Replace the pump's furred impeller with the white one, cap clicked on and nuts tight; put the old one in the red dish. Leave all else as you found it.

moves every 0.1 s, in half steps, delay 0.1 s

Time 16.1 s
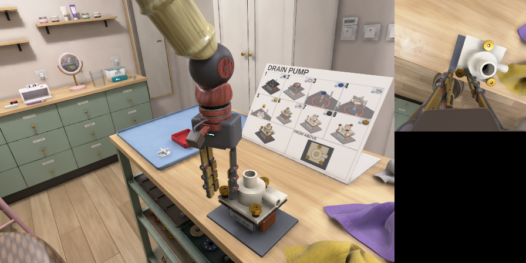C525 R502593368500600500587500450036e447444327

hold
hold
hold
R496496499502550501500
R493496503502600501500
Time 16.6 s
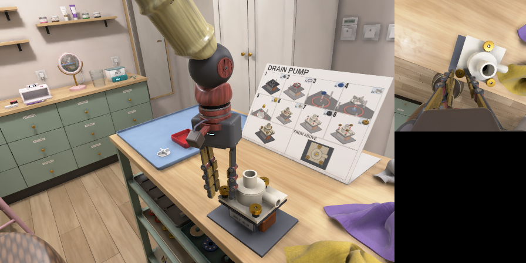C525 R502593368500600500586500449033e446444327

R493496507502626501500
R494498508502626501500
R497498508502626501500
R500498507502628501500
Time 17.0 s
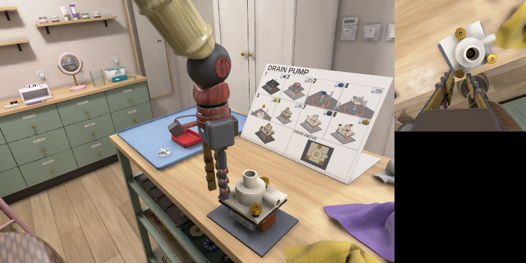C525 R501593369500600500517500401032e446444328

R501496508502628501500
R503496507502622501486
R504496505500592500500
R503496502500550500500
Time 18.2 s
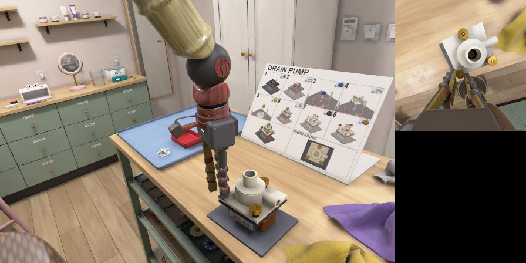C525 R502593369500600501543501410023e446444328

R504498488498406499509
R501498491498448499500
R498498496498522499500
R493498500497586500500
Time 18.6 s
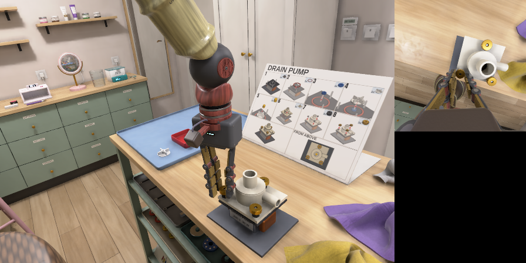C525 R502593368500600501584501445023e446444327

R493496507500620500500
R494496508502626501500
R499496509502628501500
R500496507502628501500
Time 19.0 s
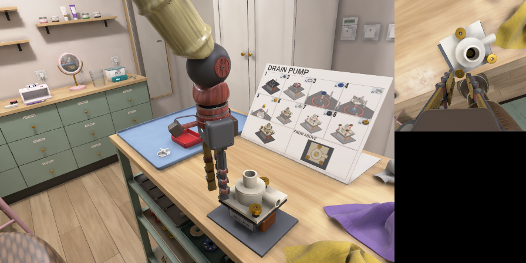C525 R501593369500600500517500402032e446444328

R501496508502628501500
R503496507502622501486
R504496505500592500500
R503498502500550500500
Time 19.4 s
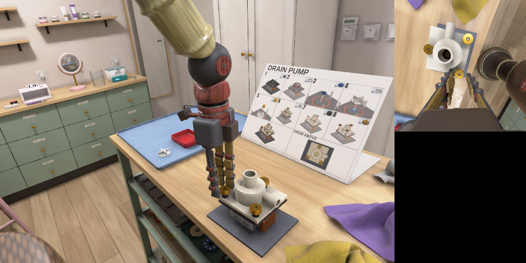C525 R502593371500600500436500423032e446445329

R498498496500478500500
R494498491500416500500
R494496488500380500500
R496496485500374500500
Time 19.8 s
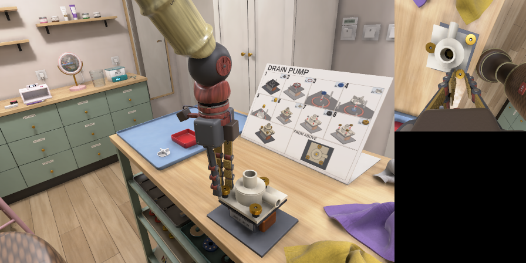C525 R502593371500600500457500410023e446445329

R499496484498372499500
R499496484498372499493
R503496485498372499504
R505496486497380500515
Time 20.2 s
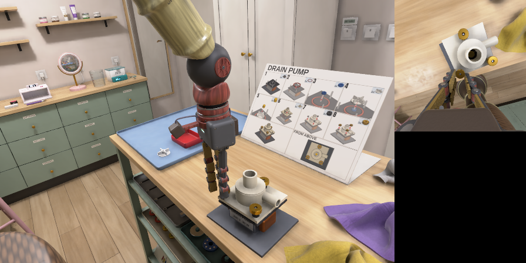C525 R502593369500600501544500410022e446444328

R502496490498408499509
R503496492498448499500
R498496496498520499500
R495498504500586500500
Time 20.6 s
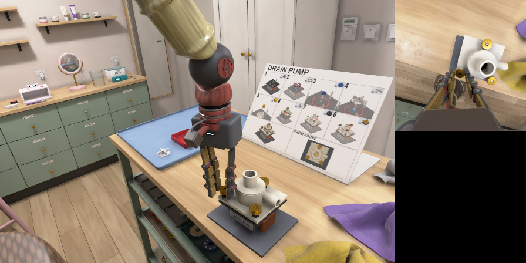C525 R502593368500600501584500445030e446444327

R493498507500620500500
R494498508502628501500
R497496508502628501500
R499496509502628501500
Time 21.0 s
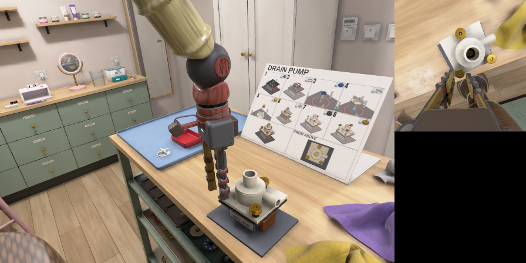C525 R501593369500600500517500401032e446444328

R501496508502626501500
R504498508502622501486
R504496505502594501500
R502496501500552500500
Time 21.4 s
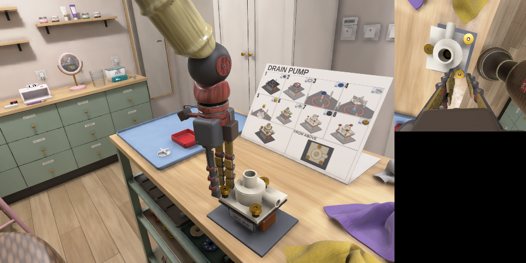C525 R502593371500600500436500423032e446445329

R498496496500478500500
R494498491500414500500
R495498487500380500500
R496498485500374500500
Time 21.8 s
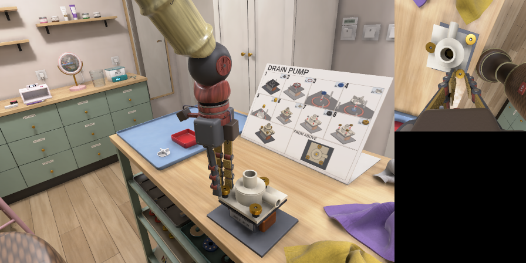C525 R502593371500600500457500410023e446445329

R499498484498372499500
R500498486498372499493
R503498485498372499500
R505498486498380499515
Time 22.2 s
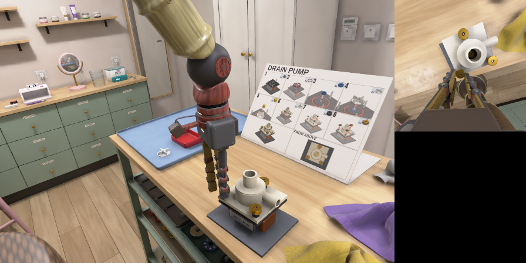C525 R501593369500600501544501410023e446444328

R505498489498408499509
R503498492498448499500
R497498498497520500500
R493496503498586499500
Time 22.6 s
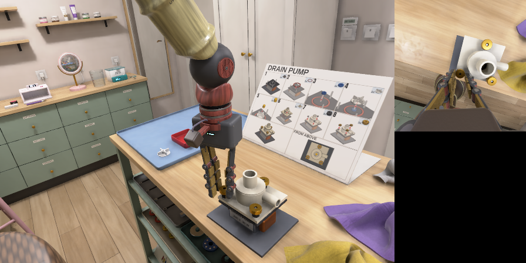C525 R502593368500600501583501445027e446444327

R493496507500620500500
R494496508500626500500
R497498508502628501500
R501496508502628501500
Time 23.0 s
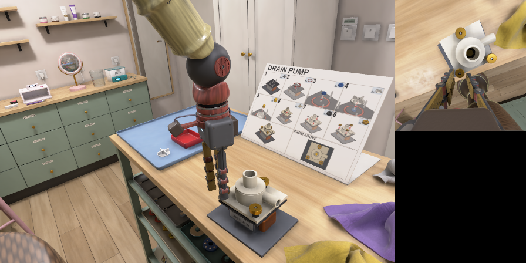C525 R501593369500600500517500402032e446444328

R503496507502628501500
R504496508502622501486
R504498505500594500500
R502496501500550500500
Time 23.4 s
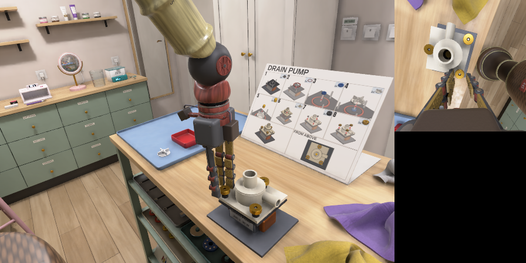C525 R502593371500600500436500423032e446445329

R498496496501478498500
R494496491501414498500
R494498488500380500500
R495498487498374499500
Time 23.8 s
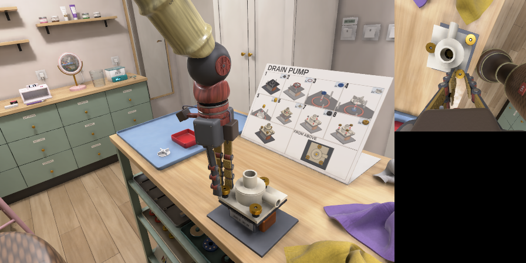C525 R502593371501600500458500409023e446445329

R498498486497374500493
R500498486497372500504
R502498487497372500500
R504498488498378499514
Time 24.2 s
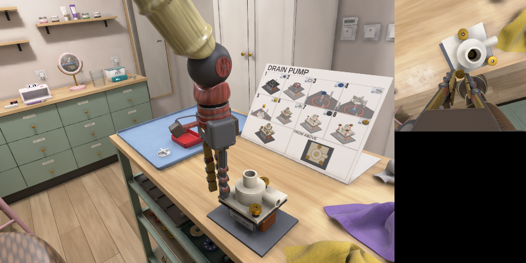C525 R502593369500600501544501410022e446444328

R502498490498406499510
R501498491497440498500
R501496496497472498500
R501496498
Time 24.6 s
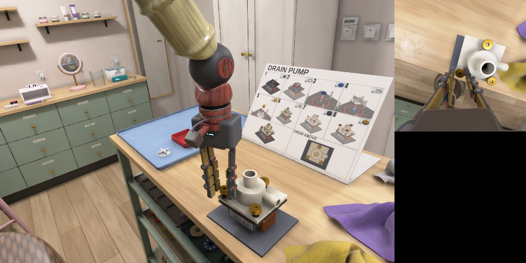C525 R502593367500600500586500449033e446444327

hold
hold
hold
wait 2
R497496500502546501500
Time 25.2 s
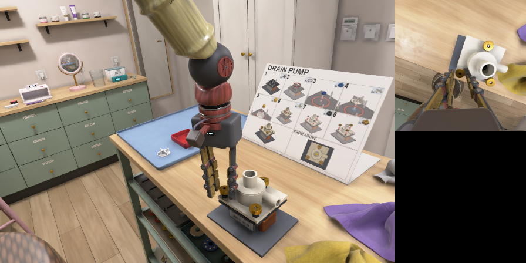C525 R502593368500600500587499450032e446444327

R495496504502590501500
R493498507502614501500
R494498508502616501500
R497498508502618501500
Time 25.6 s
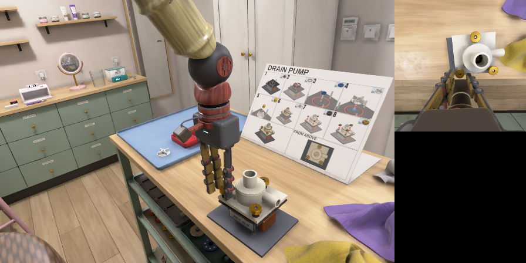C525 R502593369500600500552500415032e446444328

R500496507500616500500
R500496507500616500500
R501496506502612501500
R500498503503588500500
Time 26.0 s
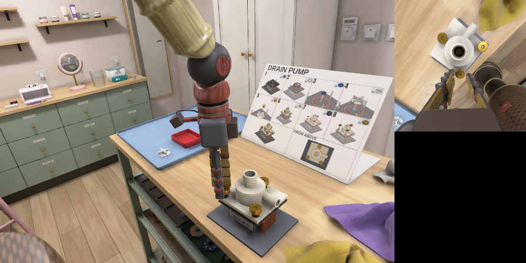C525 R501593371500600499474499404032e446445329

R502498501501560498486
R502496501500544500500
R502496501502530501500
R498496496500474500500
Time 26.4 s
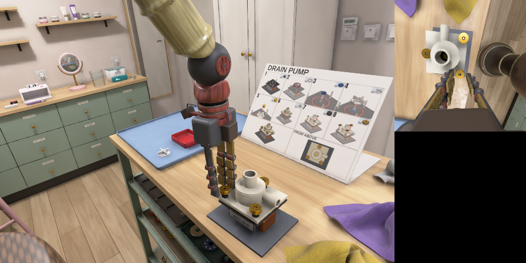C525 R502593372500600500431500428032e446445329

R494498491500414500500
R495496487500380500492
R496496485500374500500
R498496486498372499500
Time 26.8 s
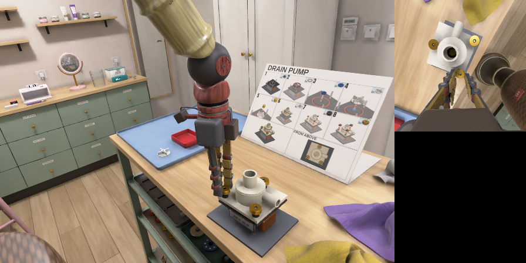C525 R501593371500600500468500405023e446445328

R500496486498372499504
R504496488498372499500
R505496489498378499514
R504496491498406499510
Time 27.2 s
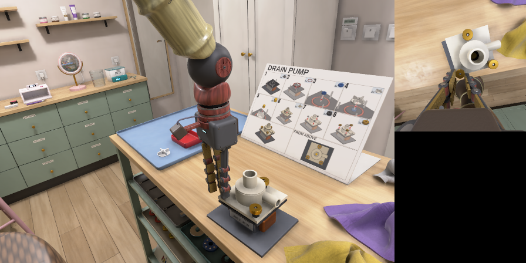C525 R502593369500600501553501415022e446444327

R502498494498450499500
R498498499498522499500
R495498504500584500500
R493496507500620500500
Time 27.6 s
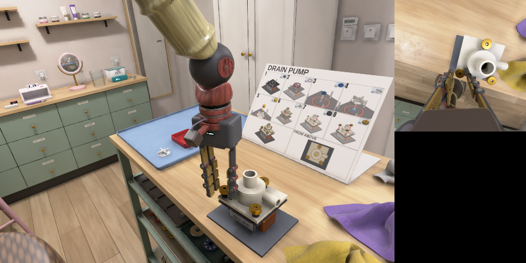C525 R502593368500600500579500439033e446445327

R494496508502628501500
R497496508502628501500
R500496507502628501500
R501498508502628501500
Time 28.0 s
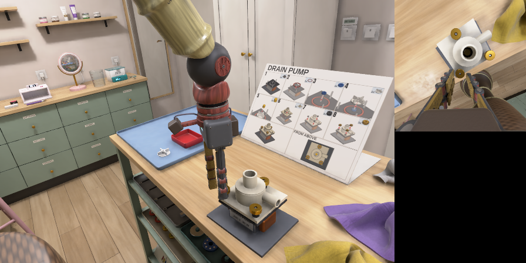C525 R501593370500600500506500400032e446445328

R503498507502622501486
R502498504500592500500
R502496501500550500500
R498496496500478500500
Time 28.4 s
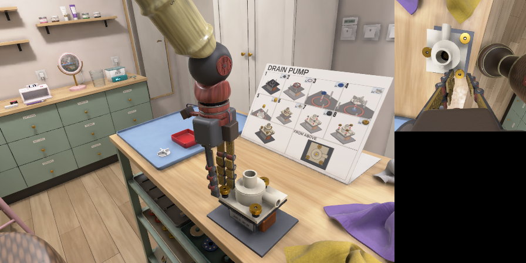C525 R502593372500600500432500427032e446445329

R496496492500416500500
R494496488500380500500
R496498488500374500500
R500498486498374499500
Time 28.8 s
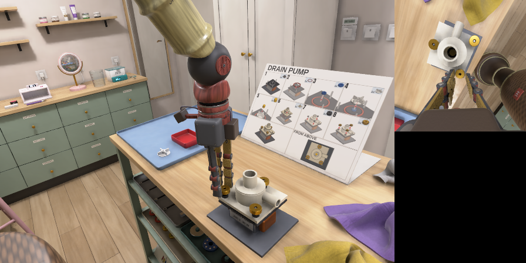C525 R501593371500600500468500405025e446445328

R502498487498374499500
R505498486498372499493
R505498489498378499509
R504498491498406499500
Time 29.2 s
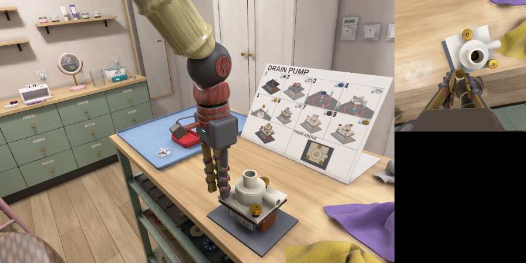C525 R502593369500600500553500415022e446444327

R502498494498448499500
R498498499498520499500
R495496504500586500500
R493496507502620501500
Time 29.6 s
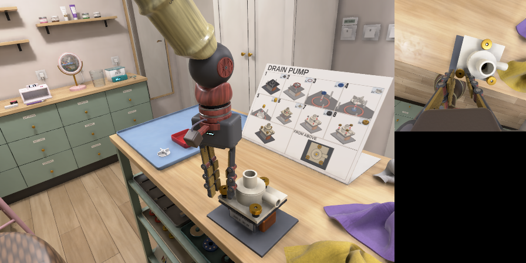C525 R502593368500600500580500440032e446444327

R494496508502628501500
R497496508502628501500
R500496507502628501500
R501498508502626501500
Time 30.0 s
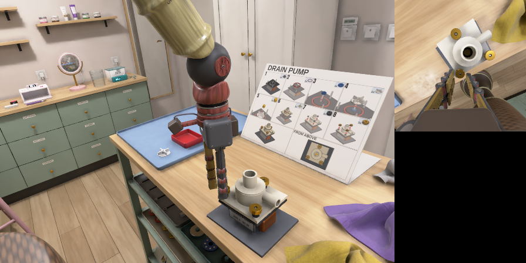C525 R501593370500600500517500401032e445445328

R503498507502622501486
R502498504500594500500
R502496501500552500500
R498496496500478500500
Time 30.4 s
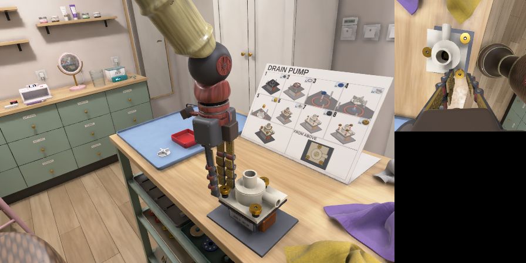C525 R502593372500600500432500427032e446445329

R496496492500414500500
R495496487500380500500
R496496485500374500500
R499498484498372499500
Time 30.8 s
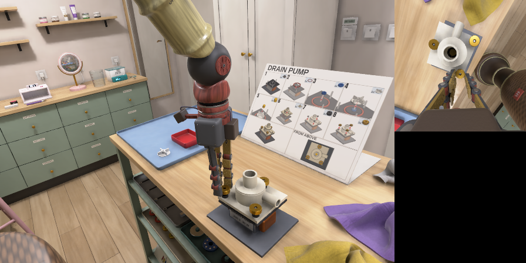C525 R501593371500600500468500405023e446445328

R500498486498372499493
R504498488498374499504
R505498489497380500514
R504498491498406499510
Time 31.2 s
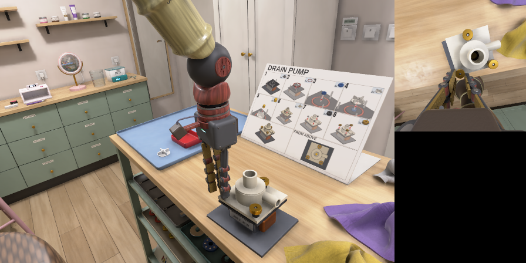C525 R502593369500600501553501415022e445444327

R503498492498440499500
R501498496498472499500
R501496498498490499500
hold
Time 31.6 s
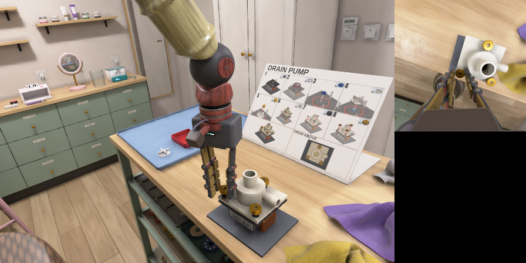C525 R502593368500600500586501449028e446445327

hold
hold
hold
R497496500500550500500
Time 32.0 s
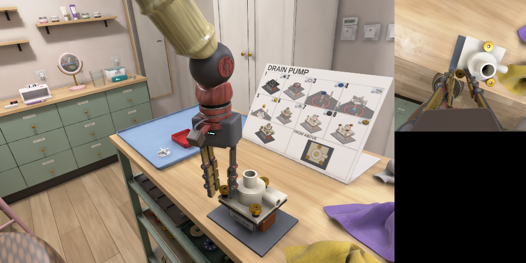C525 R502593368500600500587500450032e446445327

R493496503502600501500
R493496507502626501500
R493498507502626501500
R497498508500626500500
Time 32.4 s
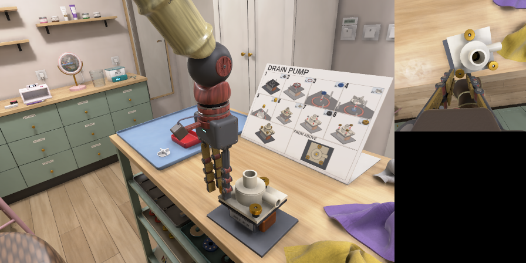C525 R501593369500600500538500408032e445444327

R500498507500628500500
R501496508502628501500
R503496507503622500486
R502496504502592501500
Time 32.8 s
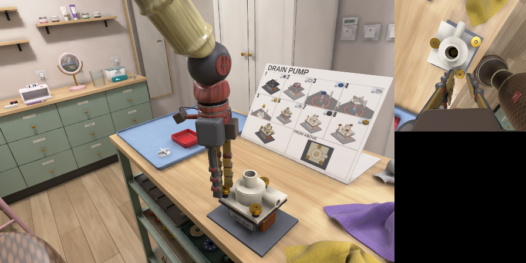C525 R502593371500600500452500412032e446445329

R502498501500550500500
R498498496500478500500
R496498492500416500500
R495496487500380500500
